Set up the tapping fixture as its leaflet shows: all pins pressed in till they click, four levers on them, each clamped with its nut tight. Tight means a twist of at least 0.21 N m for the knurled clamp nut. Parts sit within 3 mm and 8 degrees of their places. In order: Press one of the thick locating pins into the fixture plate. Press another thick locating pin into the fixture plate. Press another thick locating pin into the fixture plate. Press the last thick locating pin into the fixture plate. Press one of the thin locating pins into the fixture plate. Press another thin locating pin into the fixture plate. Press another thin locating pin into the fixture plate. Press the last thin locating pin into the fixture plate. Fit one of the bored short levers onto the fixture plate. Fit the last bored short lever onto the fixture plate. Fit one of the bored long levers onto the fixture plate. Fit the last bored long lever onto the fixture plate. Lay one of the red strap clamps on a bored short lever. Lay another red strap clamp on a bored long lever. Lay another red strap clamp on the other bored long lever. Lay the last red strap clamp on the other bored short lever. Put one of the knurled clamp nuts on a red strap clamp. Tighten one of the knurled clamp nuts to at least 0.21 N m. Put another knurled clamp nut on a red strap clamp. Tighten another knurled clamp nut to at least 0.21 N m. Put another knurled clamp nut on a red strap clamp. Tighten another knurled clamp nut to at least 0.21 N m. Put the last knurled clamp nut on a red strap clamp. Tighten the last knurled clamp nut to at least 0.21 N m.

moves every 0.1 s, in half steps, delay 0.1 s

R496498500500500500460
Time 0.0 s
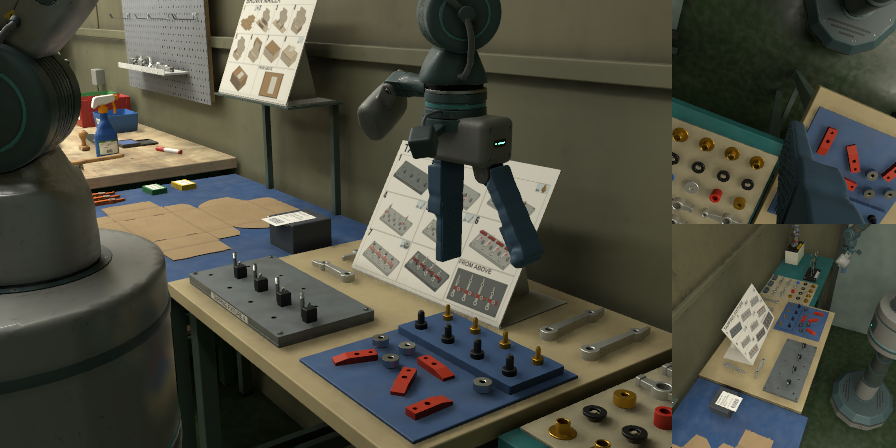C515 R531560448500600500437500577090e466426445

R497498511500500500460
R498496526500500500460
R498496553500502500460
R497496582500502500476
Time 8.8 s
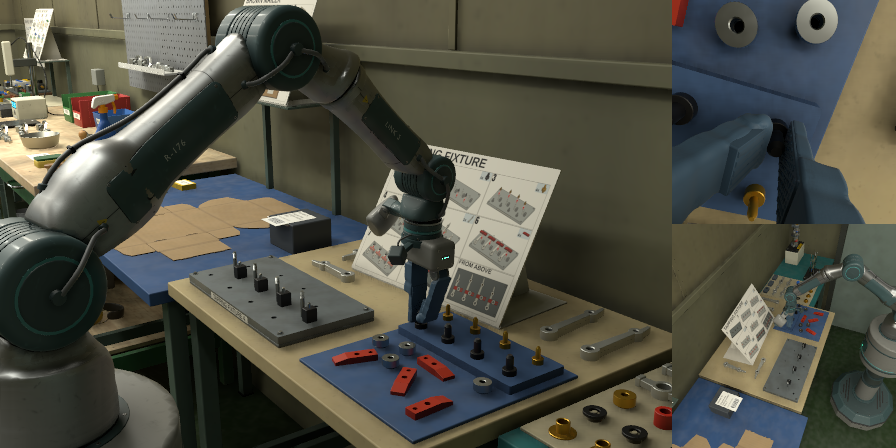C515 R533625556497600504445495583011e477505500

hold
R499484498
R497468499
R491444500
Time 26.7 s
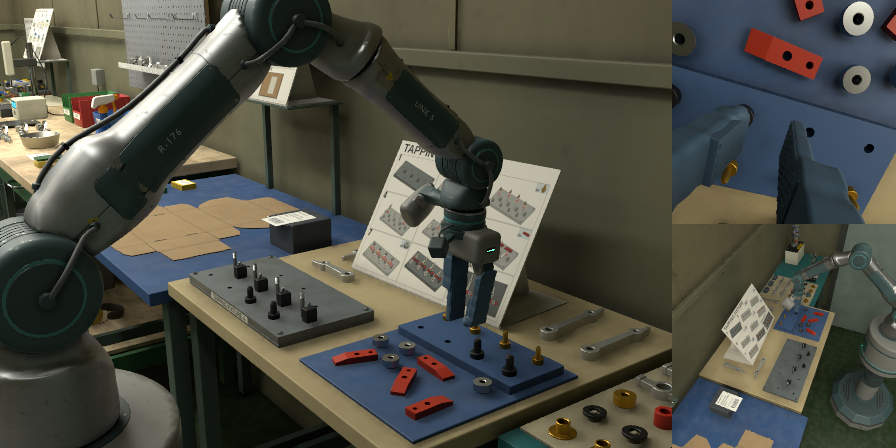C515 R547614530496600504445494583027e481497485

R520512483
R510510493
hold
hold
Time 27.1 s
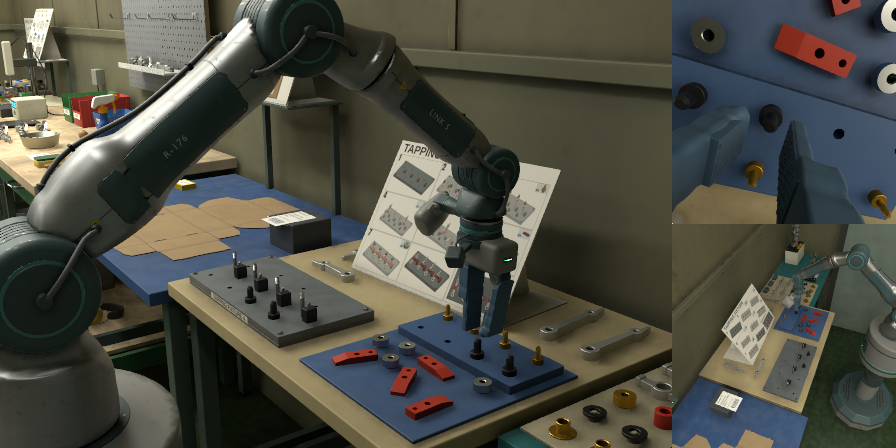C515 R551617527497600504445495583027e484500484

hold
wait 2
R495498503
hold
R496496500
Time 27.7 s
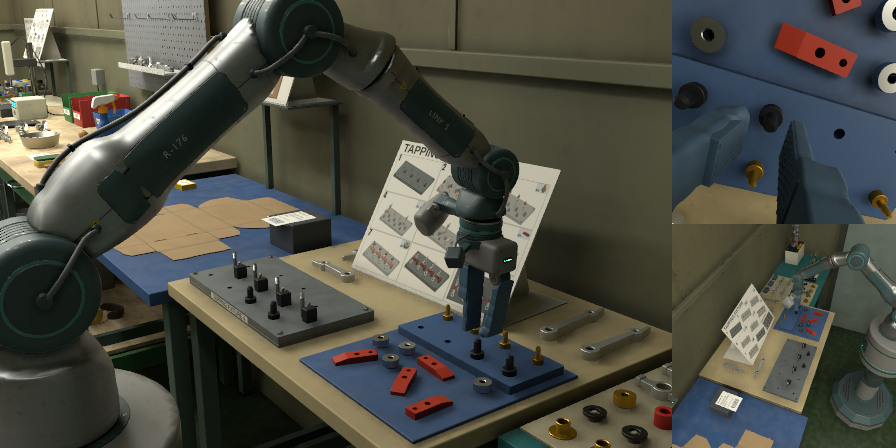C515 R551617528497600504445495583027e484500484

hold
hold
R501514497
R502530495
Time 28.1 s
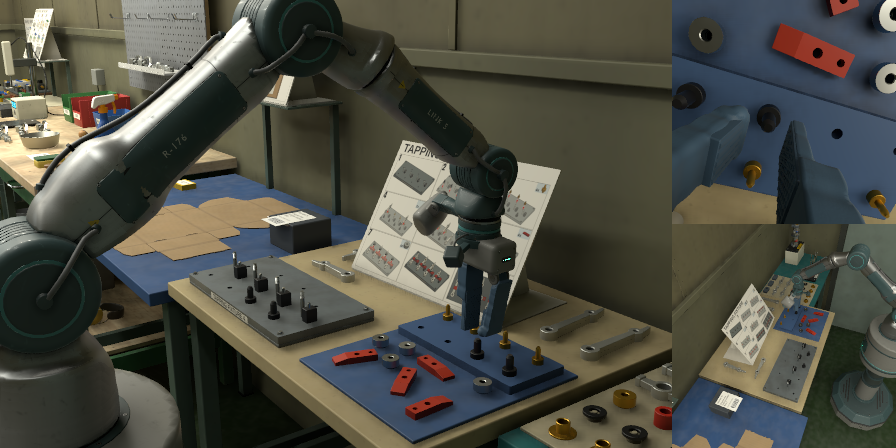C515 R551617528497600504445495583027e484500484

R501538493
R501532493
R500522496
R499510498
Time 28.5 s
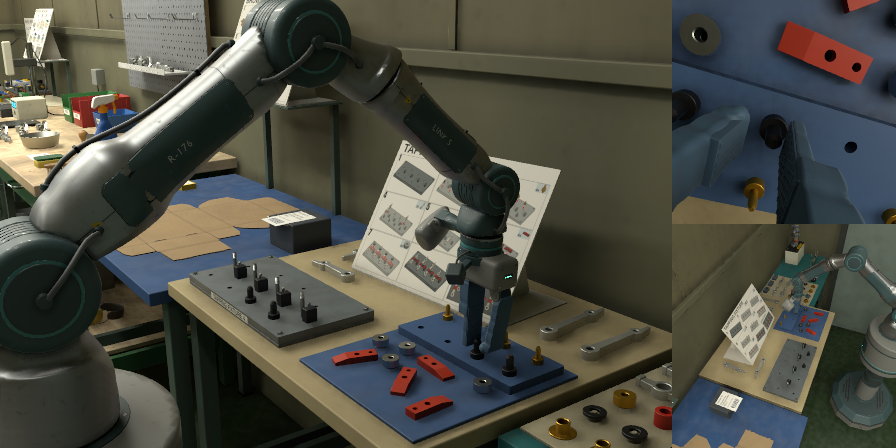C515 R552624527497600504445495583027e487503485

R497502499
R497500499500502500473
hold
R497500499500500500500
